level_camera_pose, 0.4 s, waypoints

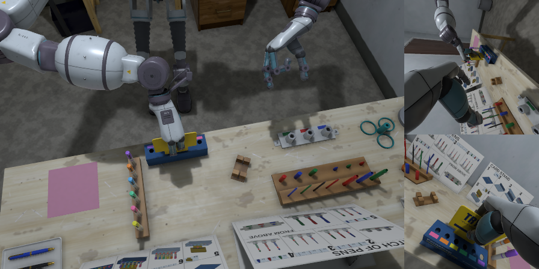R -80 867 389, 0 100 -7, 24 -7 -97, 0, tips 22 48 153, 30 66 154, 7 65 154. L 260 714 538, 22 64 -73, 96 0 29, 61, tips 21 -2 153, 21 -114 154, 8 -54 93. Base. Camera 987, 1 90 44, 100 -1 0
R480717347500600493524493403000t500500500i500500500m500500500 L565678384522564427596500529061t500500500i500500500m500500500 B500500500

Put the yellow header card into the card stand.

R480719347t502525490i499487495m500491495 L565678384522564427596500529062
